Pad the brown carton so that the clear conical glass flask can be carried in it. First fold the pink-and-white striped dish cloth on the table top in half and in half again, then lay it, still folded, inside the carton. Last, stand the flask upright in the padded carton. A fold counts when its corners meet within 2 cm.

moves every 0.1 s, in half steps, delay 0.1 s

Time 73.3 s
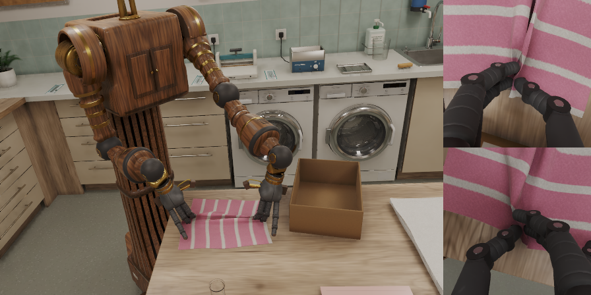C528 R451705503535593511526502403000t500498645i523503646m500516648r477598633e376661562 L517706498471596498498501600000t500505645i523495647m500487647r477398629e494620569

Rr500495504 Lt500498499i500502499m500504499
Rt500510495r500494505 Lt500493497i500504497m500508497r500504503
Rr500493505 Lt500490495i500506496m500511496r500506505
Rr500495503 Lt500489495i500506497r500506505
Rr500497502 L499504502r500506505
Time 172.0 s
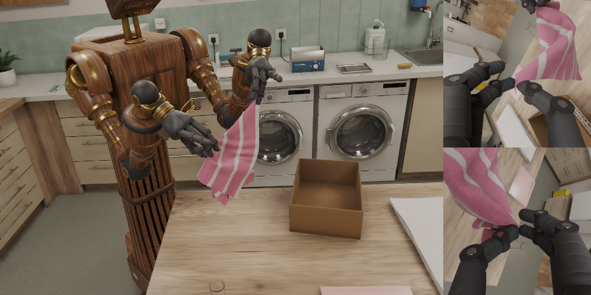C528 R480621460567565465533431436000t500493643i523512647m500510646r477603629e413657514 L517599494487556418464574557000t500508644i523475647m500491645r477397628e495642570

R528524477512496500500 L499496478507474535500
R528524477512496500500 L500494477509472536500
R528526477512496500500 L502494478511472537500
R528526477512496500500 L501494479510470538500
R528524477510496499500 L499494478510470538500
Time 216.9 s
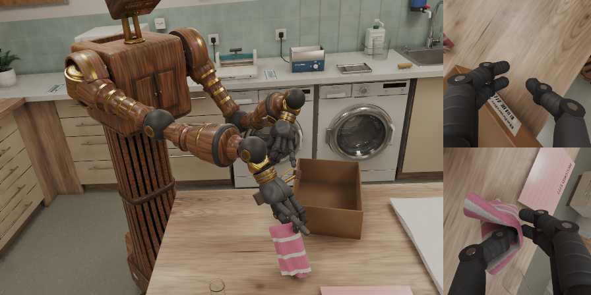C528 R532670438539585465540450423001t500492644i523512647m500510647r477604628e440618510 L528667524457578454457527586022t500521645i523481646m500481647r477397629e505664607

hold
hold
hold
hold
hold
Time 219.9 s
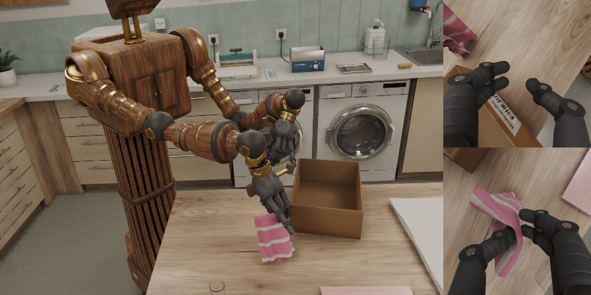C528 R524672454525596490545479413001t500492644i523512647m500510647r477604628e440620511 L528667524457578454457527586022t500521645i523481646m500481647r477397629e505664607

R483524532510500506500
R479532539515500506500
R478534541515500506500
R478538538514500508500
R480542537512500507500
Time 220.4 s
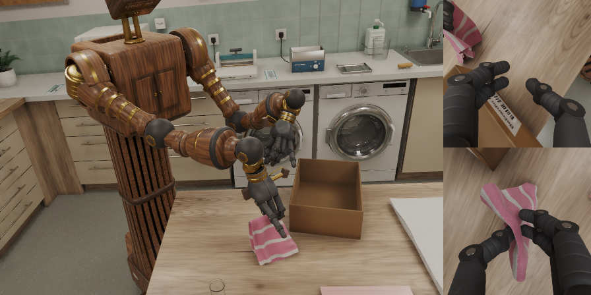C528 R519680463520598500546491412001t500492644i523512647m500510646r477604628e439627513 L528667524457578454457527586022t500521645i523481646m500481647r477397629e505664607

R481544535512500507500
R480546534512500507500
R482546531510500506500
R485544526510500506500
R487542522509500505500
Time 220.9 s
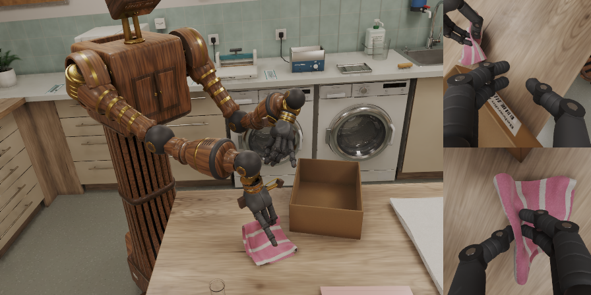C528 R513694473513598512546505412001t500492644i523512647m500510646r477604628e437635517 L528667524457578454457527586022t500521645i523481646m500481647r477397629e505664607

R489540519508500502500
R492538518506500501500
R492530514503500502500
R495518509
hold
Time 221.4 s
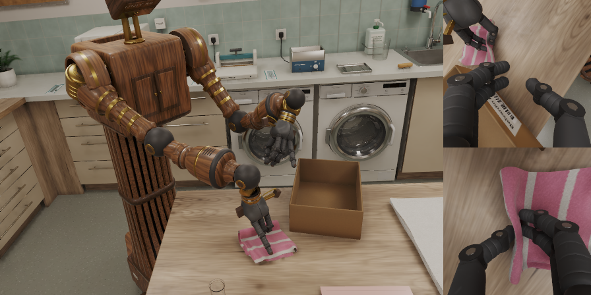C528 R511703477511598517546510412001t500492644i523512647m500510646r477604628e436637517 L528667524457578454457527586022t500521645i523481646m500481647r477397629e505664607

hold
hold
R498476496503506502500
R494452490507512504500
R493436484508514502500
R492432482510518503500
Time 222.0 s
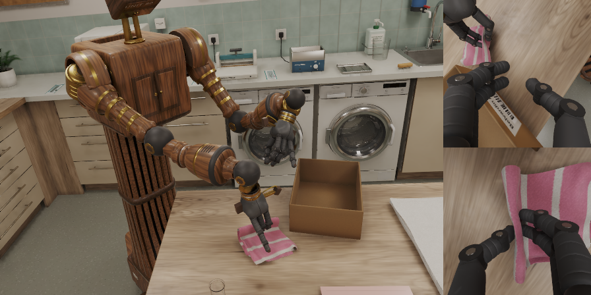C528 R511696476510598519541514410001t500492644i523512647m500510646r477604628e436635516 L528667524457578454457527586022t500521645i523481646m500481647r477397629e505664607

R491430476510522503500
R488430472510524503500
R487432467510528503500
R486436461510530503500
R485450454504528500500
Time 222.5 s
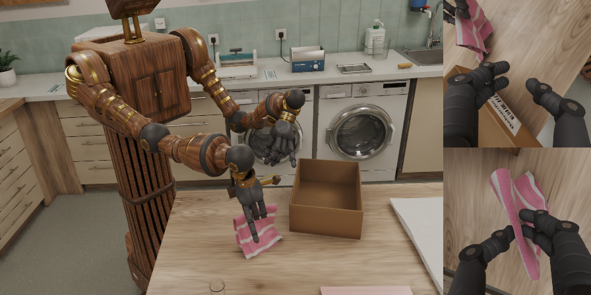C528 R507675467513596526515524404001t500492644i523512647m500510646r477604628e435627507 L528667524457577454457527586022t500521645i523481646m500481647r477397629e505664607

R488462446500526500500
R488474442495522501500
R490484443488518500500
R493494452488514500500
R496496463491512499500
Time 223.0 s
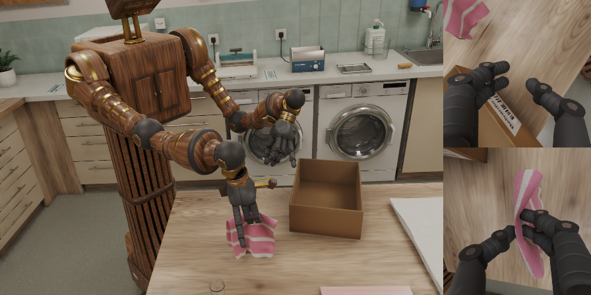C528 R505669452518597517496518402001t500492644i523512647m500510646r477604628e432620501 L528667524457578454457527586022t500521645i523481646m500481647r477397629e505664607

R497496477
hold
hold
hold
hold
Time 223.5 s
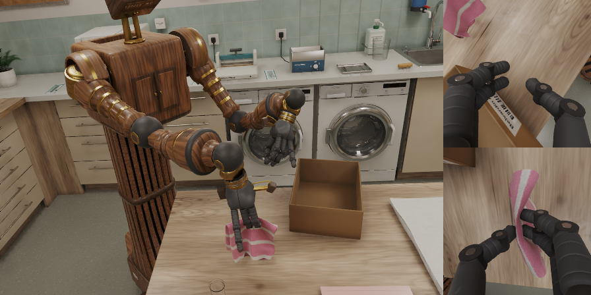C528 R504669449518597515493516402001t500492644i523512647m500510646r477604628e432619500 L528667524457578454457527586022t500521645i523481646m500481647r477397629e505664607

hold
Rr500492507
Rr500484512
Rr500484512
Rr500483511
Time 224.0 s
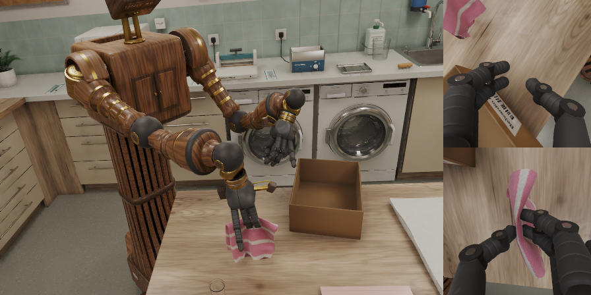C528 R504669449518597515493516402001t500492644i523512647m500510646r477591638e432619500 L528667524457578454457527586022t500521645i523481646m500481647r477397629e505664607

Rr500482509
Rr500482508
Rr500481507
Rr500481506
Rr500481505
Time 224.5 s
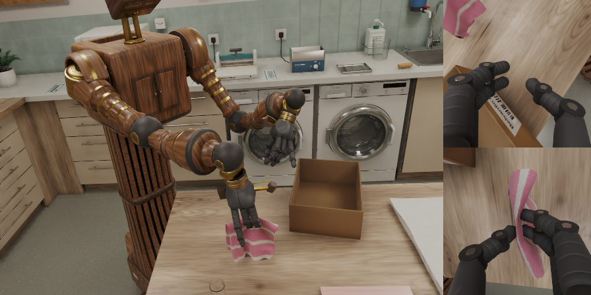C528 R504669449518597515493516402001t500492644i523512647m500510646r477565650e432619500 L528667524457578454457527586022t500521645i523481646m500481647r477397629e505664607

Rr500481503
Rr500481502
Rr500481501
Rr500481500
Rr500481499
